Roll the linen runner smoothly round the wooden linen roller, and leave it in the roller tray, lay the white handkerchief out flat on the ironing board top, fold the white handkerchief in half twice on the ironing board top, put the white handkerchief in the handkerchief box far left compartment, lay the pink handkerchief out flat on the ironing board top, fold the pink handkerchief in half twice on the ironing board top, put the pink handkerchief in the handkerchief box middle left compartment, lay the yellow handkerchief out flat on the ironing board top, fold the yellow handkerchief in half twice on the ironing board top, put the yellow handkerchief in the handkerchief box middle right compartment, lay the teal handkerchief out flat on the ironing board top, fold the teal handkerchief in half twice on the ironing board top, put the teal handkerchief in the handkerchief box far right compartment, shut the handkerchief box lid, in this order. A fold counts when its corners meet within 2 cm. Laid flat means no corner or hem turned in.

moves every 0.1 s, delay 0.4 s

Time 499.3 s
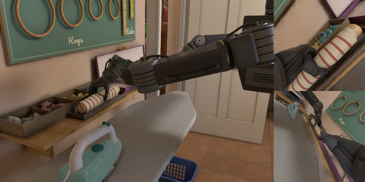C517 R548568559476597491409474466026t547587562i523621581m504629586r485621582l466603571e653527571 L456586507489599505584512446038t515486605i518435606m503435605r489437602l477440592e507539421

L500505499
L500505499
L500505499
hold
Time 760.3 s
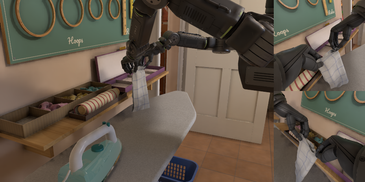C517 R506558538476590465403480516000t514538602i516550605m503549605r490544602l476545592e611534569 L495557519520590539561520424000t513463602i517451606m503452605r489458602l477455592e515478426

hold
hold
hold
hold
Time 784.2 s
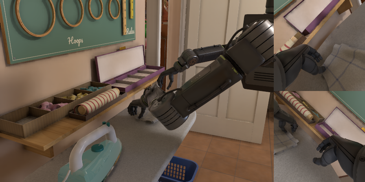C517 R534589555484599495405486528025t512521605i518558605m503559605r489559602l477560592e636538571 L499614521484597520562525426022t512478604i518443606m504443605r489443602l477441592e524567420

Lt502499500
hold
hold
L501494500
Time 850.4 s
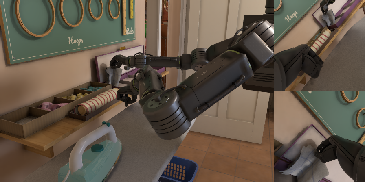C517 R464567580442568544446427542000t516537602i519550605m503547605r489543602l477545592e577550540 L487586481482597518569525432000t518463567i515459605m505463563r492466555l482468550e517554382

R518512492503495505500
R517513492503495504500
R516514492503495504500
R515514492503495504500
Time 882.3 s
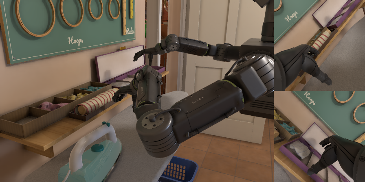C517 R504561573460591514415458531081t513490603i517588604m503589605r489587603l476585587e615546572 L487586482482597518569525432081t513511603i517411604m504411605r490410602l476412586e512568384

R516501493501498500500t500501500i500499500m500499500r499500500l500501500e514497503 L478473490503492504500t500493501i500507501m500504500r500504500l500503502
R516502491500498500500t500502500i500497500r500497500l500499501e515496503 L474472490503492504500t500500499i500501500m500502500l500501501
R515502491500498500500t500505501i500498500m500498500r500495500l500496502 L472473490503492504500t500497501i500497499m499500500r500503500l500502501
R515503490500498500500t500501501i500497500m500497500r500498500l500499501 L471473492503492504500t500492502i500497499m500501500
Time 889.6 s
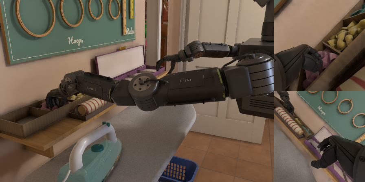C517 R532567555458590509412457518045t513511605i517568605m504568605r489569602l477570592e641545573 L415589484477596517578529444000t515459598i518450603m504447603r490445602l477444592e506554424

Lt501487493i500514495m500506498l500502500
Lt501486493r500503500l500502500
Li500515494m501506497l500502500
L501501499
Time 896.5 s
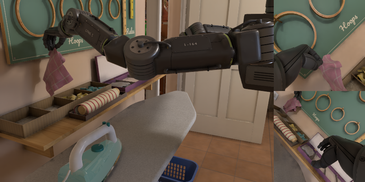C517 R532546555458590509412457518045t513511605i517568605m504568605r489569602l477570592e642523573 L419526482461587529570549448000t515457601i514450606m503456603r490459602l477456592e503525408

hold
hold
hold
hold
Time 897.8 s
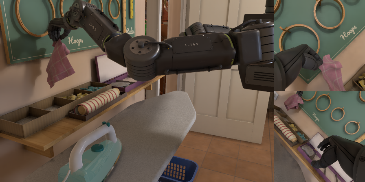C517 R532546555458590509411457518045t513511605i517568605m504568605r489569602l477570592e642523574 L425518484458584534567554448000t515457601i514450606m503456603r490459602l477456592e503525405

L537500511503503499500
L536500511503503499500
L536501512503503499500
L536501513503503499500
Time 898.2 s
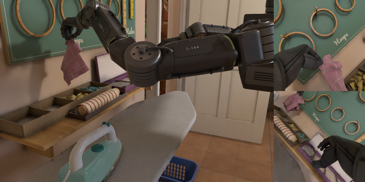C517 R532546555458590509411457518045t513511605i517568605m504568605r489569602l477570592e642523574 L436517488460583538565555448000t515457601i514450606m503456603r490459602l477457592e503528402

L536501513503503499500
L536502512502503499500
L536502513502503499500
L535501513502503499500
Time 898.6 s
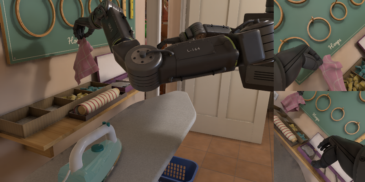C517 R532546555458590509411457518045t513511605i517568605m504568605r489569602l477570592e642522573 L447517492461582541564556448000t515457601i514450606m503456603r490459602l477457592e504530400

L535501515502503499500
L535501515502503499500
L535502516502503499500
L536504515502503499500
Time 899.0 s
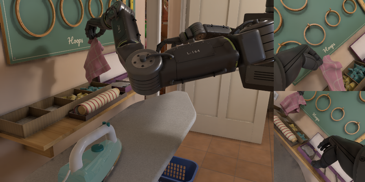C517 R532546555458590509411457518045t513511605i517568605m504568605r489569602l477570592e642522573 L458518496463582545563557448000t515457601i514450606m503456603r490459602l477457592e505533400

L536506515502503499500e501506509
L537507515502503499500
L537507515502503500500
L535506514502503500500
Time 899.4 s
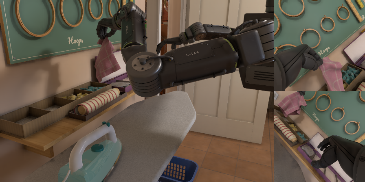C517 R532546555458590509411457518045t513511605i517568605m504568605r489569602l477570592e642522573 L468518501465581547562558447000t515457601i514450606m503456603r490459602l477457592e505535403

L526505510
hold
hold
hold
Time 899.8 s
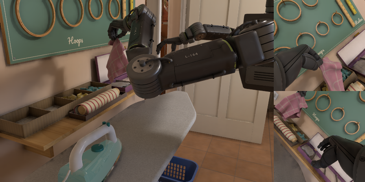C517 R532546555458590509412457518045t513511605i517568605m504568605r489569602l477570592e641523574 L480520507467580550561558447000t515457601i514450606m503456603r490459602l477457592e506538407

hold
hold
hold
hold
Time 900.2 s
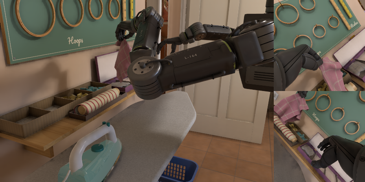C517 R532545555458590509412457518045t513511605i517568605m504568605r489569602l477570592e641523574 L485521509468580551560559446000t515457601i514450606m503456603r490459602l477457592e506539408

hold
hold
hold
hold
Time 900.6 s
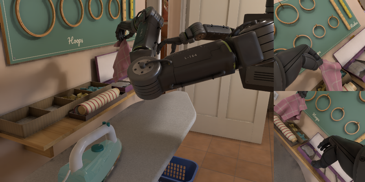C517 R532546555458590509412457518045t513511605i517568605m504568605r489569602l477570592e641523574 L485521509468580551560559446000t515457601i514450606m503456603r490459602l477457592e506539408

hold
hold
hold
hold
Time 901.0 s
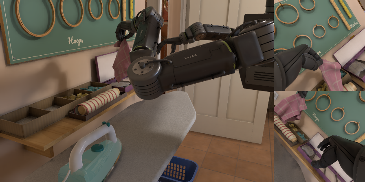C517 R532546555458590509412457518045t513511605i517568605m504568605r489569602l477570592e642523573 L485521509468580551560559446000t515457601i514450606m503456603r490459602l477457592e506539408

hold
hold
hold
hold
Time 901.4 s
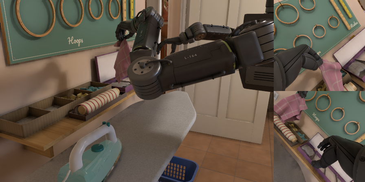C517 R532546555458590509412457518045t513511605i517568605m504568605r489569602l477570592e642523573 L485521509468580551560559446000t515457601i514450606m503456603r490459602l477457592e506539408

hold
hold
hold
hold
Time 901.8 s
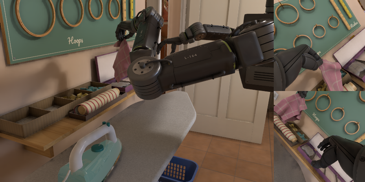C517 R532546555458590509412457518045t513511605i517568605m504568605r489569602l477570592e642523573 L485521509468580551560559446000t515457601i514450606m503456603r490459602l477457592e506539408

hold
hold
hold
hold
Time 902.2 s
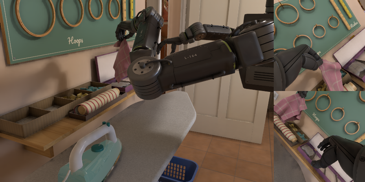C517 R532546555458590509412457518045t513511605i517568605m504568605r489569602l477570592e641523574 L485521509468580551560559446000t515457601i514450606m503456603r490459602l477457592e506539408

hold
hold
hold
hold
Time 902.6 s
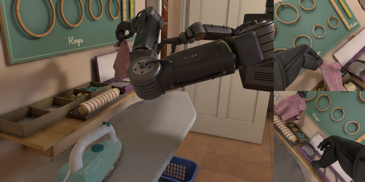C517 R532546555458590509412457518045t513511605i517568605m504568605r489569602l477570592e642523573 L485521509468580551560559446000t515457601i514450606m503456603r490459602l477457592e506539408

hold
hold
R499504500494500500500 L503500499500504500500
R497508501488499499500 L504499499500507500500
R496511502482499499500 L505499500500509500500
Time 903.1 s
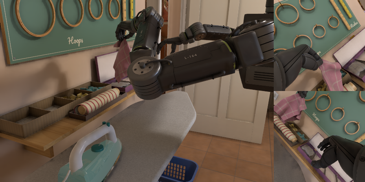C517 R532545555458590509412457518045t513511605i517568605m504568605r489569602l477570592e642523573 L485521509468580551560559446000t515457601i514450606m503456603r490459602l477457592e506539408

R495513502480499499500 L505499500500510500500
R495513501479499499500 L505499500500511500500
R494513500479499499500 L505498500500511500500
R494513500479500499500 L506498500501511500500
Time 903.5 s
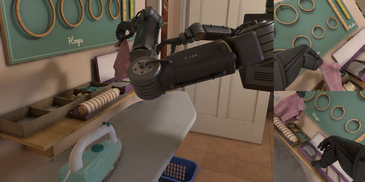C517 R531547555459591503411459521045t513511605i517568605m504568605r489569602l477570592e642523573 L486520509470580553558559444000t515457601i514450606m503456603r490459602l477457592e506539408

R493514499479500499500 L506498499501511500500
R493514499479500499500 L507498499501511500500
R493514498479499499500 L507498499500511500500
R493514497479499499500 L507498500500511500500
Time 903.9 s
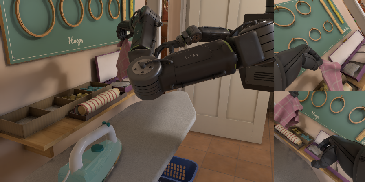C517 R529551555460590482410466528045t513511605i517568605m504568605r489569602l477570592e641524573 L487520509476580555552558437000t515457601i514450606m503456603r490459602l477457592e506538406

R493514497479499500500 L507499501500511500500
R493512497479500500500 L507500501500511500500
R493511497480500499500 L507500501500511500500
R493510497480500499500 L507499501500510500500
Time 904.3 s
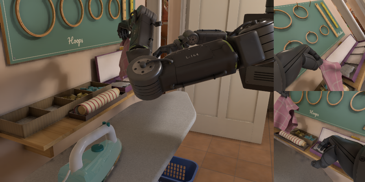C517 R527555554461584462410474534045t513511605i517568605m504568605r489569602l477570592e640525573 L489519509483580558544559432000t515457601i514450606m503456603r490459602l477456592e506537403

R493510497479499499500 L508499501500510500500
R493511497479499499500 L508499501501511500500
R493511497479499500500 L508499501501511500500
R492511496480499502500 L507499500500512500500e499494498
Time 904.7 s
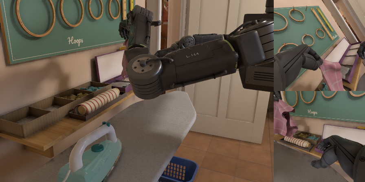C517 R525558552462574444409483539045t513511605i517568605m504568605r489569602l477570592e638528573 L492519510490580559536559427000t515457601i514450606m503456603r490459602l477457592e505536402

R492512496480499504500 L507499500500512500500e498494499
R492511495480499506500 L508499500500513500500e498494500
R492511494480499507500 L508499501500513499500
R492510493479499507500e490531488 L508498501500513499500
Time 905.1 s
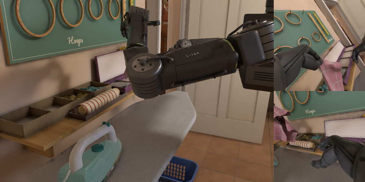C517 R522561551464560429409493540045t513511605i517568605m504568605r489569602l477570592e635533572 L494518511496580560528559424000t515457601i514450606m503456603r490459602l477457592e505536402

R492511492479499507500e489532486 L508498501501513500500
R491510491479499507500 L508499501501513500500
R491510491480499508500 L507500502501513500500
R490510490480499508500e485540477 L508500502500513500500
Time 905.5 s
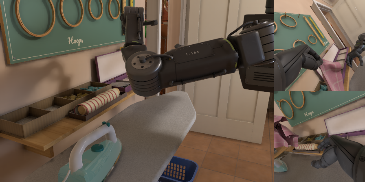C517 R519563549462542417408496540045t513511605i517568605m504568605r489569602l477570592e632541570 L496518511505580560518558421000t515457600i514450606m503456603r490459602l477457592e505534402

R489509489480499508500e484542473 L508500502500513500500
R489509488479499508500e482542469 L509500502500513500500
R489509488479498507500e480540466 L510499502500513500500
R489510487479498507500e479537464 L510499502500513500500
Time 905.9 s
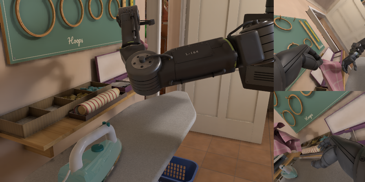C517 R516565546461520410408498539045t513511605i517568605m504568605r489569602l477570592e629551566 L498518512513579559507559420000t515457600i514450606m503457603r490459602l477456592e505534404

R489510486480499507500e478535463 L510499502500513500500
R488510485480499507500e477532461 L509499502500513500500
R488509484480499507500e475528460 L509499502500513500500
R487508484480499507500e473525459 L509499502500513500500
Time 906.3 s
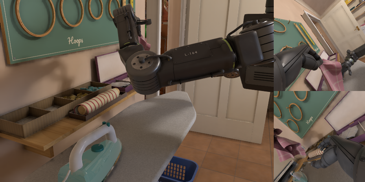C517 R513567543462497407407499538045t513511605i517568605m504568605r489569602l477570592e624563557 L501517513521580557496559419000t515457600i514449606m503457603r490459602l477457592e505535407

R488508484480499507500e473520461 L509499502501513500500
R491506488485499505500e479514471 L507500501
R495504492
L503500500500502500500
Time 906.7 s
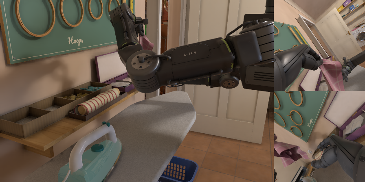C517 R509569539465475410407500536045t513511605i517568605m504568605r489569602l477570592e617573546 L504517513529580553485559420000t515457600i514449606m503457603r490459602l477457592e505535412

hold
hold
hold
hold
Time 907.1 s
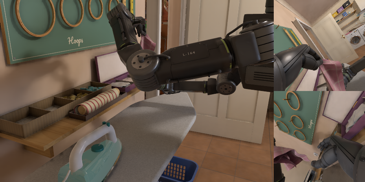C517 R506570536467459415407500535045t513511605i517568605m504568605r489569602l477570592e610578536 L506517514534579551477559423000t515457600i514449606m503457603r490459602l477457592e505535415

hold
hold
hold
hold
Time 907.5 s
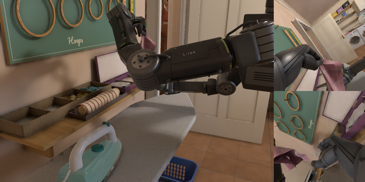C517 R506570536467459415407501536045t513511605i517568605m504568605r489569602l477570592e610579535 L506517514534579551477559423000t515457600i514449606m503457603r490459602l477457592e505535416

hold
R499497492t500501500i500499500r500498500l500498500
R496493484t500506499i500497500m500498500r500496500l500496500
R494490478500500501500t500502500i500498500r500498500l500498500
R494489476t500502500m500499500r500495500l500495500
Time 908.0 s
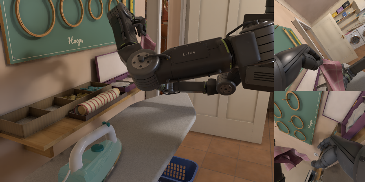C517 R506570536467459415407501536045t513511605i517568605m504568605r489569602l477570592e610579535 L506517514534579551477559423000t515457600i514449606m503457603r490459602l477456592e505535416

R493489477t500508499i500495499m500497499
R494489478t500503500i500495500m500495500
R495489480t500504500i500498500m500498500
R495491481t500499500i500499500m500499500r500499500
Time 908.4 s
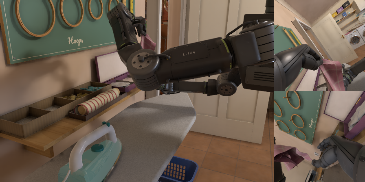C517 R505568532467459415407500536040t513514604i517566605m504567605r490566602l477567592e610579534 L506517514534579551477559423000t515457600i514449606m503457603r490459602l477457592e505535416

R495492482t500502500i500499500m500499500
R495493483t500508499i500495500m500497500l500499500
R495494486t500501500i501500500m499500500
R496495488t500498500i501500500m500499500
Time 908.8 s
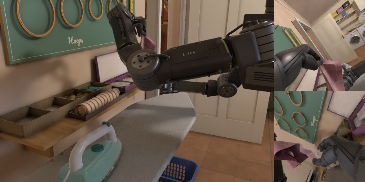C517 R503565525468459415407500536032t513518604i517562605m504563605r490562602l477564592e610580532 L506517514534579551477559423000t515457600i514449606m503457603r490459602l477456592e505535416

R497497492i500501500m500499500
hold
hold
hold
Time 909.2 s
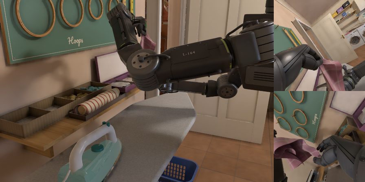C517 R501562520468459415407500535026t513522604i518560605m503562605r490561602l477563592e609581531 L506517514534579551477559423000t515457600i514449606m503457603r490459602l477457592e505535416

hold
Rt500504500i500496500m500495500r500495500l500495500
hold
R501501500t500501500i500501500m500501500
Rt500506499i500497500m500499500
Rt500501500i500498500m500499500r500499500
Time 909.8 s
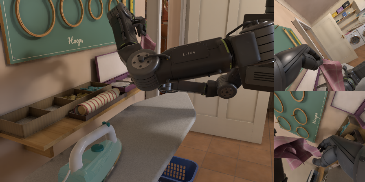C517 R500562519468459415407500536030t513519604i518560605m503561605r490561602l477563592e608581530 L506517514534579551477559423000t515457600i514449606m503457603r490459602l477457592e505535416

Rt500505499
Rt501512497i500493498m500495499
Rt500502500i500498500m500499500
Rt500505499i500496499m500498499r500495500l500495500
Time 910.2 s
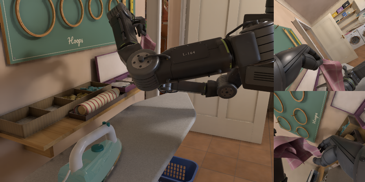C517 R500562519468459415407500536024t513522604i518558605m503558605r490557602l477558592e608581530 L506517514534579551477559423000t515457600i514449606m503457603r490459602l477457592e505535416

R502501500t499497502i500499501m500497500
Rt500501500i500499500m500499500
Rt501509498i500496499m500497500
Rt500498501i500501501m500500501
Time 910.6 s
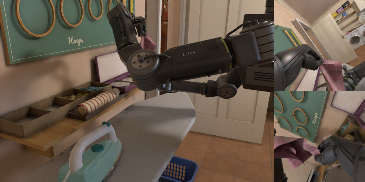C517 R500562519468459415407500536010t513531602i518552604m503554605r490556602l477558592e608581530 L506517514534579551477559423000t515457600i514449606m503457603r490459602l477457592e505535416

Rt500504499i500498500m500499500
Rt499494502i500501501
Rm500499500
Rt500500501i500496500m500496500r500495500l500495500
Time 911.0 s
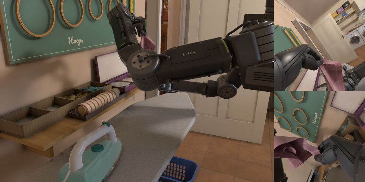C517 R500562519468459415407500536008t513531603i518551604m503552605r490551602l476553592e608581530 L506517514534579551477559423000t515457600i514449606m503457603r490459602l477457592e505535416

Rt500503500
R501501499t500505500i500495500m500495500r500494500l501494500
Rt500504500i500495500m500495500r500494500l501494500
Rt500504500i500495500m500495500
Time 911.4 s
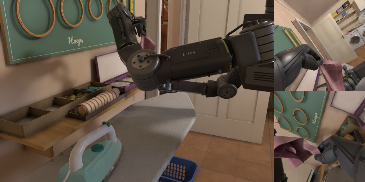C517 R500562519468459415407500536009t513530604i518550605m503551605r490551602l476553592e608581530 L506517514534579551477559423000t515457600i514449606m503457603r490459602l477457592e505535416

Rt500504500i500494499m500495500r500494500l500495500
Rt500506500i500493498m500495500l500495500
Rm500494500
Rt501509497i499494498m500497498
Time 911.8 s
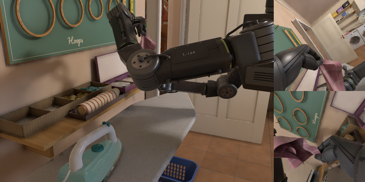C517 R500562519468459415407500536000t513533604i518545606m503546605r490545603l477546592e608581530 L506517514534579551477559423000t515457600i514449606m503457603r490459602l477457592e505535416

Rt502519493i498489496m501495497
Rt504529488i497484493m501492495
Rt504530488i498483492m501491496
hold
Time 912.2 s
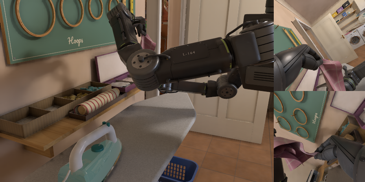C517 R500562519468459415407500536000t512532606i519543606m503542607r489539603l477540592e608581530 L506517514534579551477559423000t515457600i514449606m503457603r490459602l477457592e505535416

Ri497486493
hold
hold
hold
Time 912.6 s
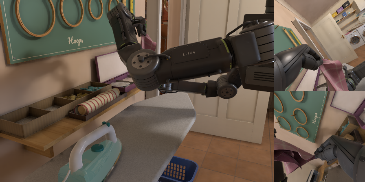C517 R500562519468459415407500536000t511535605i518540605m504542606r489539603l477539592e608581530 L506517514534579551477559423000t515457600i514449606m503457603r490459602l477456592e505535416

hold
hold
hold
hold
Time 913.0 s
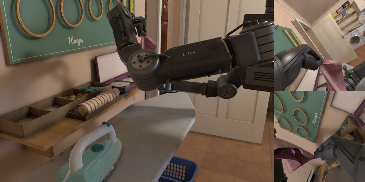C517 R500562519468459415407500536000t511536605i519540605m505542606r489539603l477539592e608581530 L506517514534579551477559423000t515457600i514449606m503457603r490459602l477457592e505535416

hold
hold
R505496506506502498500 L501501498500499500500
R509492513512503495500e516489529 L500502497500497501500
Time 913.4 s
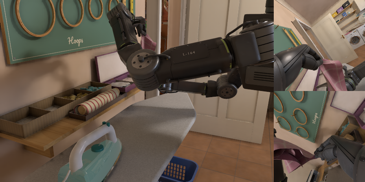C517 R500562519468459415407500536000t511536605i519540605m505542606r489539603l477539592e608581530 L506517514534579551477559423000t515457600i514449606m503457603r490459602l477457592e505535416

R512488518517504493500e521482541 L500503496499495501500
R514486520519504493500 L500503496499494501500
R513485520520504493500 L499503495499494500500
R513485519520504493500 L498503495499494500500
